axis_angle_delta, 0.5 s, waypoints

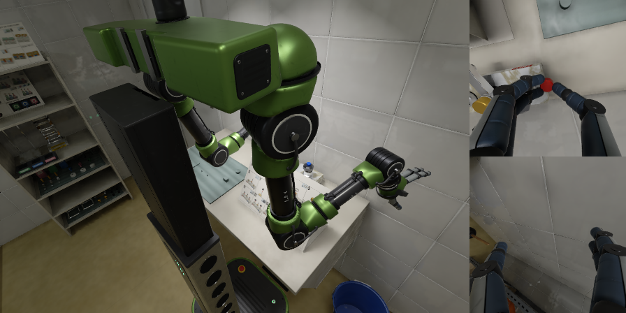R 539 -436 294, 78 -37 -50, 51 -9 86, 126, tips 0 -75 146, 12 74 147, -12 74 147. L 551 279 165, -2 -5 -100, 31 95 -5, 11, tips 0 15 145, 12 -13 147, -12 -13 146. Base. Camera -224 -472 939, 48 63 -61, 73 -67 -12

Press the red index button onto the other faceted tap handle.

right position: 0.0 0.0 0.0; thumb: 0.0 0.0 0.0; index: 0.0 0.0 0.0; middle: 0.0 0.0 0.0
left position: 5.1 -7.8 0.6; rotation: -0.03 0.00 -1.00 6.6; gripper: 0.0; thumb: 0.0 -1.4 -0.6; index: 0.0 1.1 -0.4; middle: 0.0 1.0 -0.4
base: 0.0 0.0 0.0
